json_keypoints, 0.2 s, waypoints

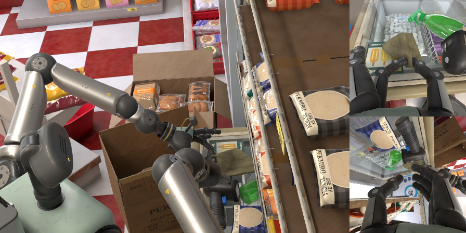R 416 -221 1007, 57 23 -79, -38 93 0, 19, tips 0 -19 145, 23 17 147, 0 18 147, -23 17 147. L 586 -51 876, 48 -66 -58, -82 -57 -2, 3, tips 0 15 147, 23 -90 139, 0 -5 143, -23 -104 128. Camera -379 -1018 2109, 52 60 -61, 69 -71 -11
{"right": {"points": [347.7, -248.9, 1101.7, 423.8, -238.8, 1007.4, 409.1, -203.1, 1007.3], "thumb": [0.0, -18.8, 144.7], "index": [23.0, 16.7, 147.0], "middle": [0.0, 17.5, 146.7], "ring": [-23.0, 17.0, 147.0]}, "left": {"points": [528.3, 28.7, 945.5, 576.1, -57.4, 875.9, 594.9, -44.3, 876.4], "thumb": [0.0, 15.1, 146.9], "index": [23.0, -89.9, 138.7], "middle": [0.0, -5.4, 143.1], "ring": [-23.0, -103.8, 127.7]}}

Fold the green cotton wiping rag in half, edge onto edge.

{"right": {"points": [347.4, -248.8, 1101.6, 423.7, -238.9, 1007.5, 408.9, -202.9, 1007.3], "thumb": [0.0, -19.8, 144.9], "index": [23.0, 16.8, 147.0]}, "left": {"points": [506.3, 27.7, 950.2, 562.3, -52.9, 880.5, 578.1, -40.7, 881.8], "thumb": [0.0, 10.6, 145.4], "middle": [0.0, 0.5, 139.8], "ring": [-23.0, -103.6, 127.6]}}
